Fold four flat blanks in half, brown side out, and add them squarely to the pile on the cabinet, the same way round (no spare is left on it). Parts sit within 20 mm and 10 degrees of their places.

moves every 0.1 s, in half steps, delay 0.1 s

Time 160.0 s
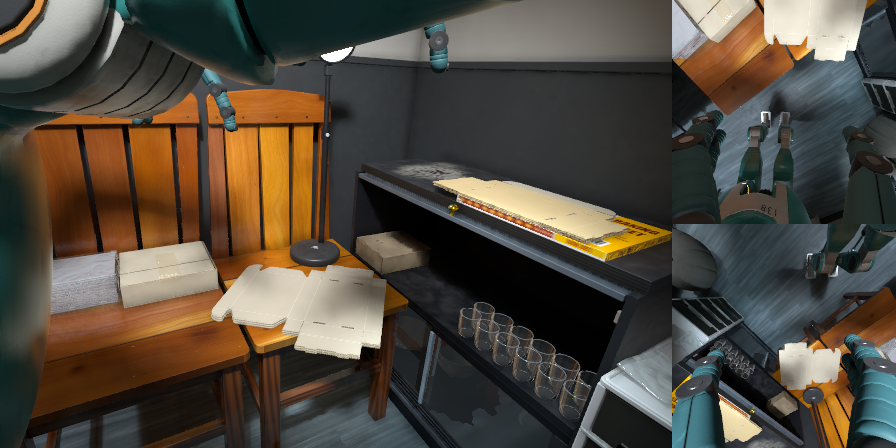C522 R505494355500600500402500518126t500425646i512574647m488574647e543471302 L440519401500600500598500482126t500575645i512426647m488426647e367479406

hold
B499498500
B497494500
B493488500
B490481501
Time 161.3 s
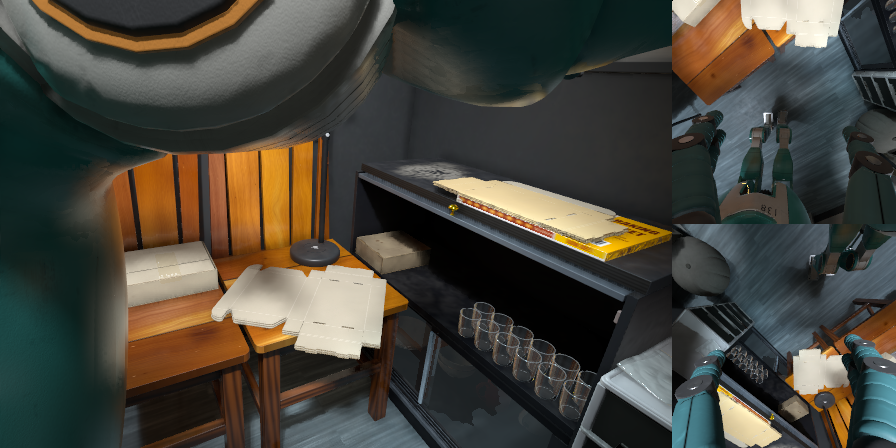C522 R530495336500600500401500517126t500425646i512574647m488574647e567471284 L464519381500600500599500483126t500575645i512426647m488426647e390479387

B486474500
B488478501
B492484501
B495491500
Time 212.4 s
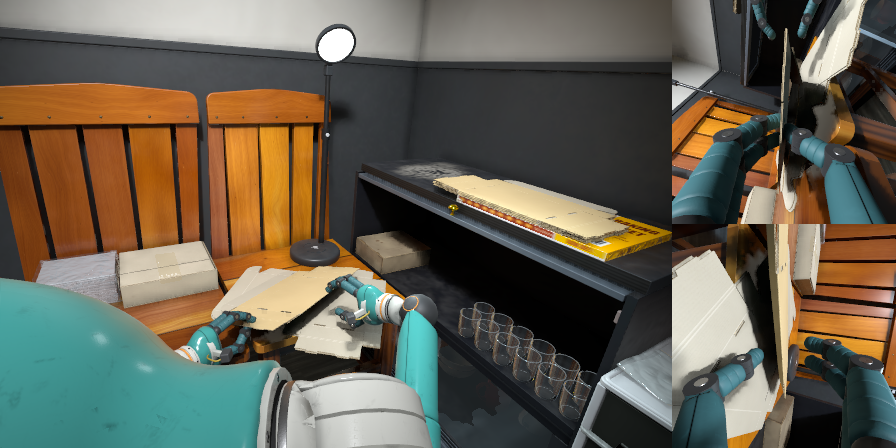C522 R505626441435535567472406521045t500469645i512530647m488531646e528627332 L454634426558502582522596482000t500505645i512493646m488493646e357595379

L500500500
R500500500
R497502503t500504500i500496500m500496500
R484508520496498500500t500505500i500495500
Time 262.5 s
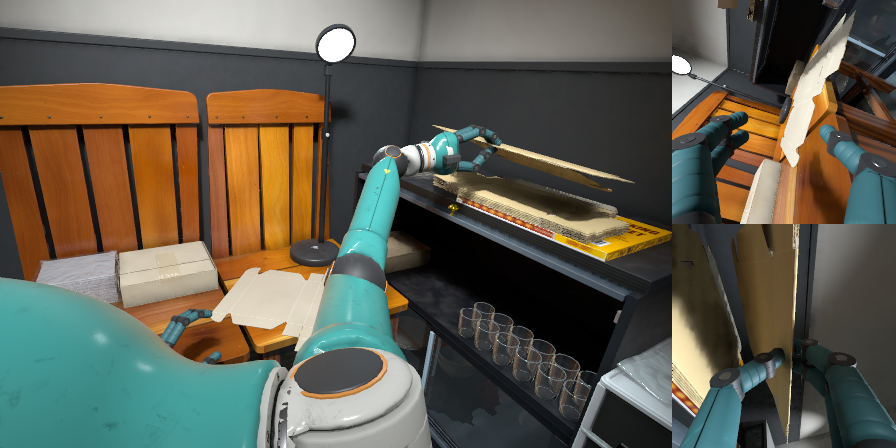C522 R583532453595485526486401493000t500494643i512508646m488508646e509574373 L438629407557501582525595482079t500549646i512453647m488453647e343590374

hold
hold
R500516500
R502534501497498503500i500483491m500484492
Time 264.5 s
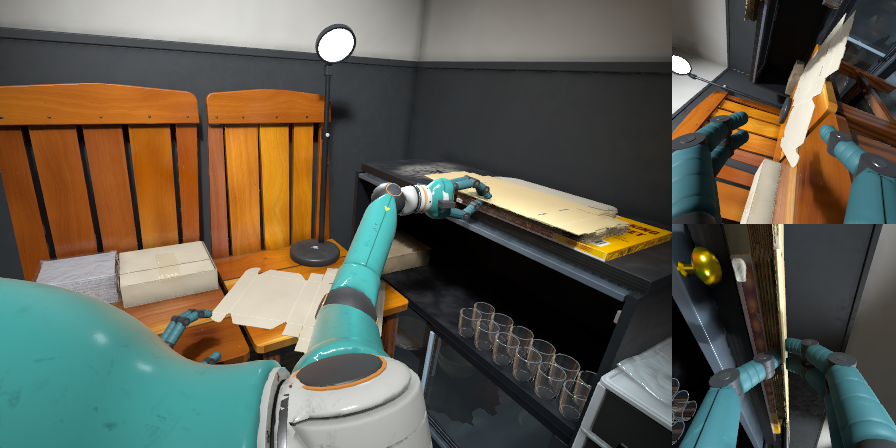C522 R584561453595503530502400502000t500492644i512507645m488507645e506587369 L438629407557501582525595482079t500549646i512453647m488453647e343590374

Rt500499500i500501500m500501500
Rt500498500i500502500m500502500
Rt500497500i500503500m500503500
Rt500496500i500504500m500504500
Rt500487501i500513501m500513501
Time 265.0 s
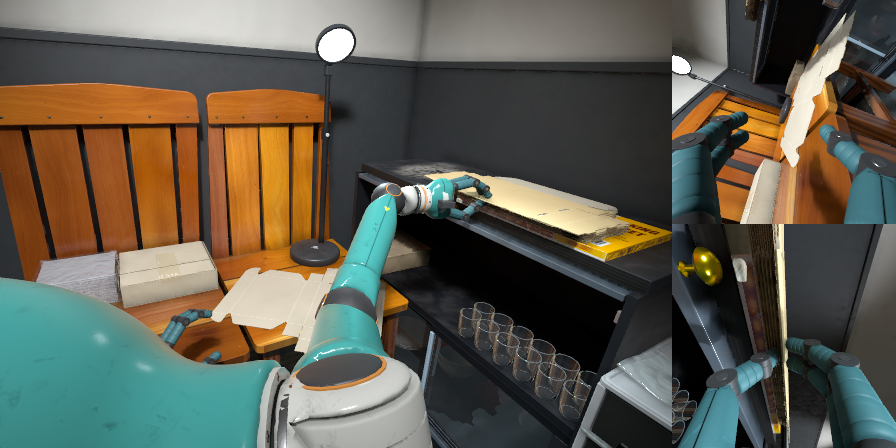C522 R584561453595503530502400502004t500489644i512510646m488510645e506587369 L438629407557501582525595482079t500549646i512453647m488453647e343590374

Rt500484501i500516501m500516501
Rt500487501m500513501
Rt500492500i500508500
Rm500504500
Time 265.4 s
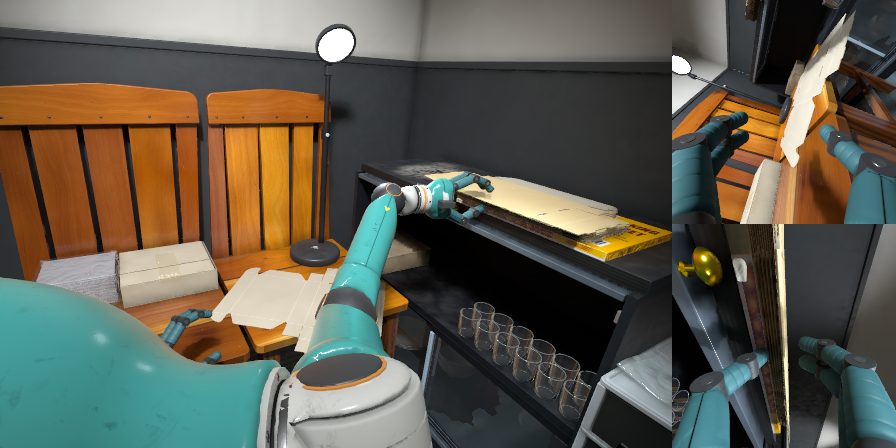C522 R584561453595503530502400502035t500474646i512525647m488525646e506587369 L438629407557501582525595482079t500549646i512453647m488453647e343590374

hold
R497500497
R477498487505500504500
R455496477515500510500
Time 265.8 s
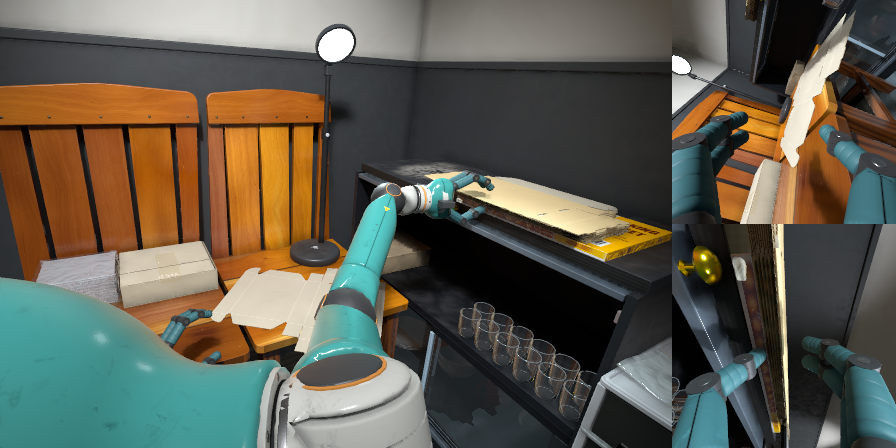C522 R583561452595503530503400501040t500471645i512528647m488528646e506587369 L438629407557501582525595482079t500549646i512453647m488453647e343590374

R454494474534500519500e448518491
R469494476552500528500e453508493
R488494481568500536500
R503494486576502541500
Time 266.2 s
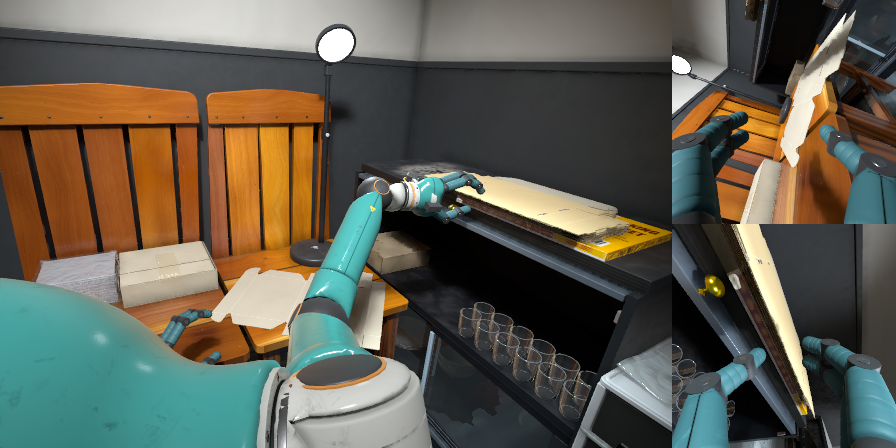C522 R575560447594510533520406471040t500471645i512528647m488528646e496591368 L438629407557501582525595482079t500549646i512453647m488453647e343590374

R507496492578502544500
R507494492576500543500
R508494490578500542500
R507496492573500540500
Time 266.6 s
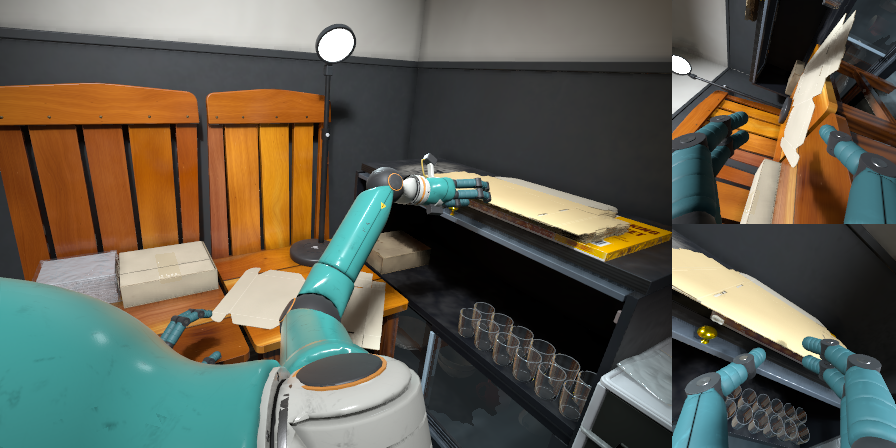C522 R577559445589519541545450426040t500471645i512528647m488528646e493589368 L438629407557501582525595482079t500549646i512453647m488453647e343590374

R506498496542500524500
R501500498514500507500
R500500500
hold
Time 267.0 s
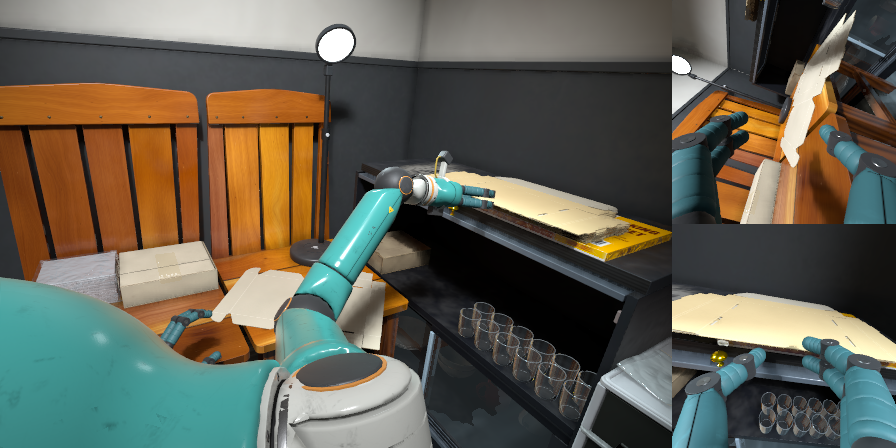C522 R577559444586520547551480416040t500471645i512528647m488528646e490589367 L438629407557501582525595482079t500549646i512453647m488453647e343590374

R504500501
R514502507
R529502515
R532502516
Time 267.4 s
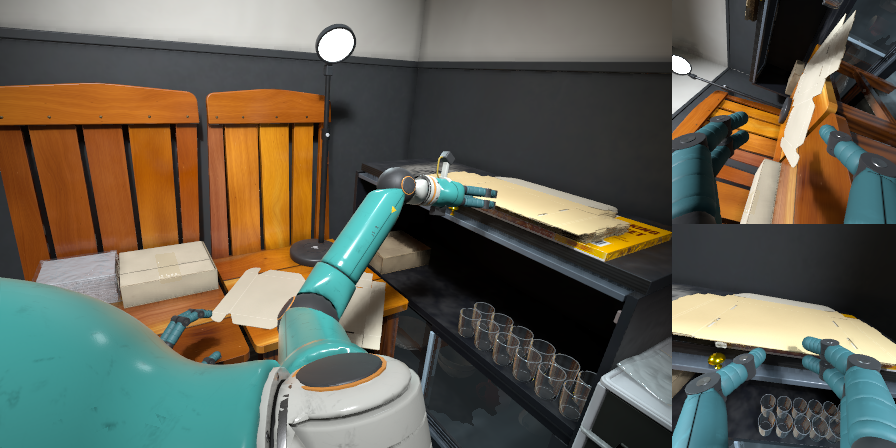C522 R580559445586520547550479416040t500471645i512528647m488528646e492589368 L438629407557501582525595482079t500549646i512453647m488453647e343590374

R531502514
R526502512
R522500510
R516500508
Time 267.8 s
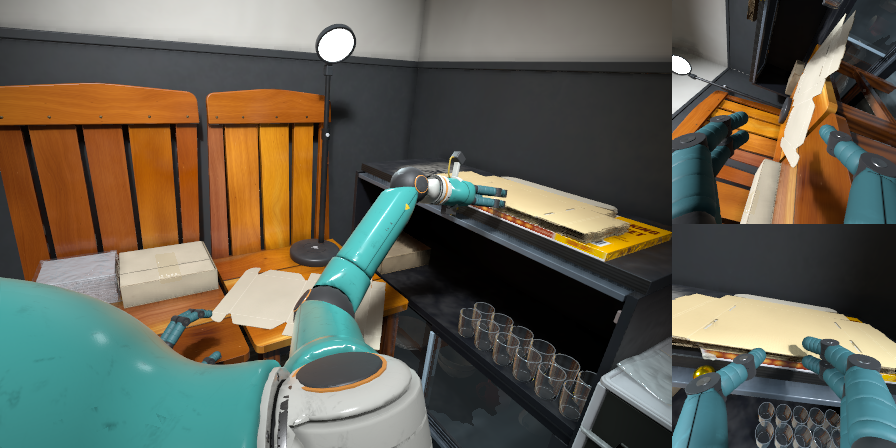C522 R586559448586520547550479416040t500471645i512528647m488528646e498587369 L438629407557501582525595482079t500549646i512453647m488453647e343590374

R511500506
R496498499
R478494490
R460490481e459506495
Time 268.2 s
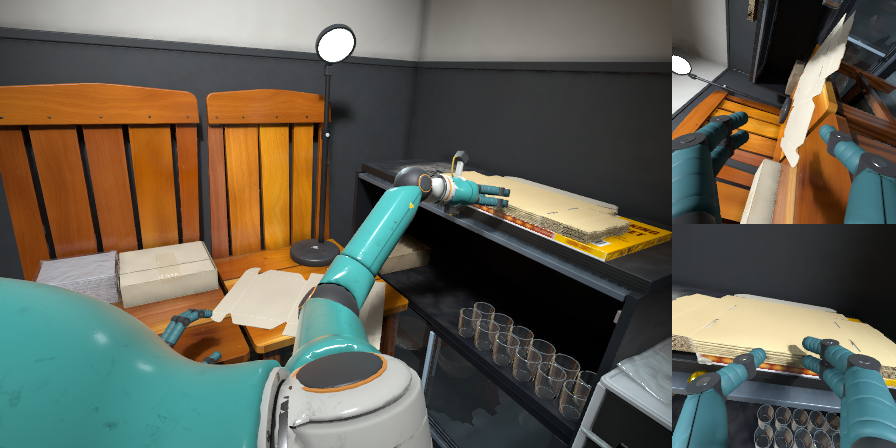C522 R587559449586520547550479416040t500471645i512528647m488528646e499586370 L438629407557501582525595482079t500549646i512453647m488453647e343590374

R447486472
R431482462
R420482456
R426488458
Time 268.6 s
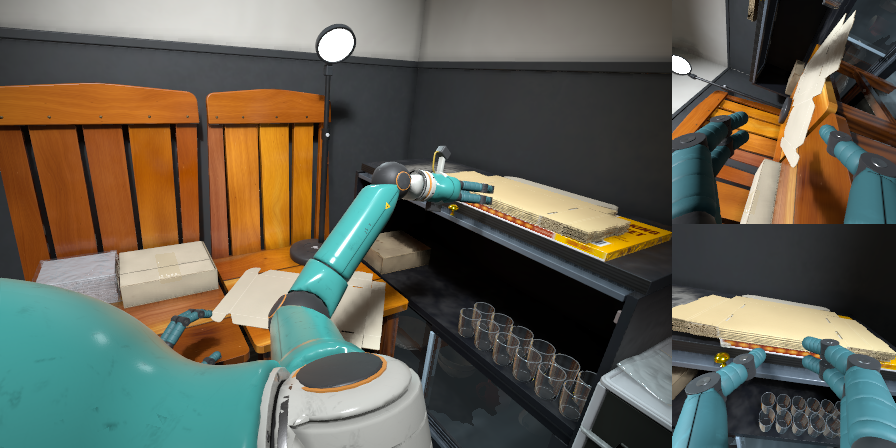C522 R573556441586520547551479416040t500471645i512528647m488528646e488588367 L438629407557501582525595482079t500549646i512453647m488453647e343590374

R440492467
R466496481
hold
hold
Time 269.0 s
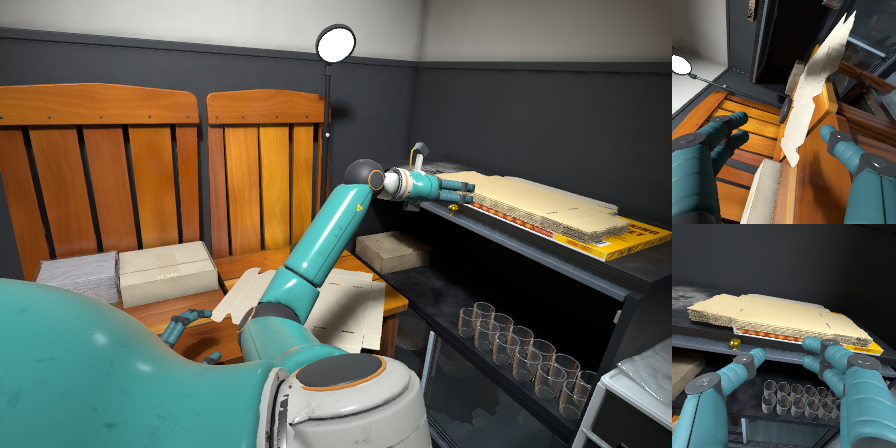C522 R563554435586520547551479416040t500471645i512528647m488528646e478591363 L438629407557501582525595482079t500549646i512453647m488453647e343590374

hold
hold
hold
hold
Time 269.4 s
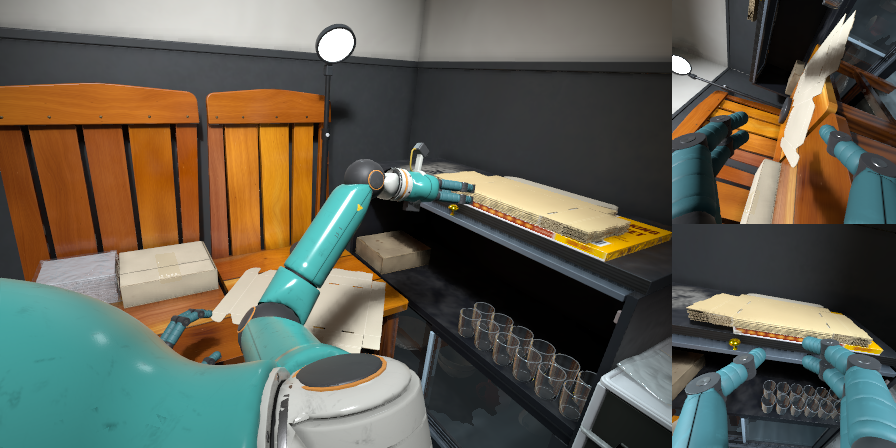C522 R563554435586520547550479416040t500471645i512528647m488528646e478591363 L438629407557501582525595482079t500549646i512453647m488453647e343590374

hold
hold
hold
hold
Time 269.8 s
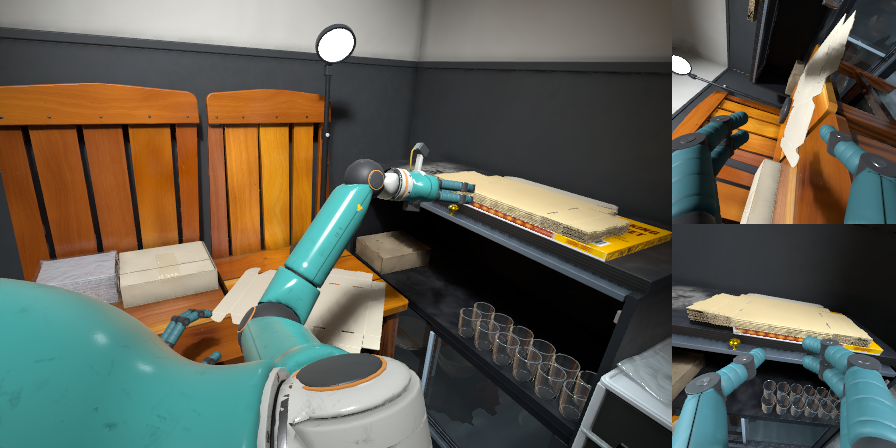C522 R563554435586520547550479416040t500471645i512528647m488528646e478591363 L438629407557501582525595482079t500549646i512453647m488453647e343590374

done
